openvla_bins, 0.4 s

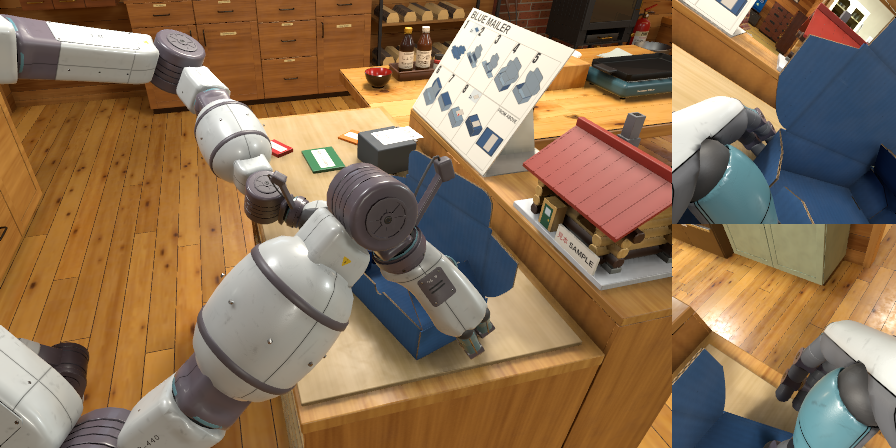R 171 120 699, 24 29 92, 53 76 -38, 44, tips 21 26 153, 30 90 154, 6 90 154. L 71 64 902, 50 75 -43, -84 32 -43, 119, tips 22 15 150, 30 -135 148, 6 -135 153. Base. Camera 1388, -1 -82 -57

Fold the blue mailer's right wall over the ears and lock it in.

122 128 139 128 128 128 99 128 128 128 128 128 128 128 128 128 128 128 128 128 128 128 245 128 128 128 128 128 128 128 128 128 128 128 128
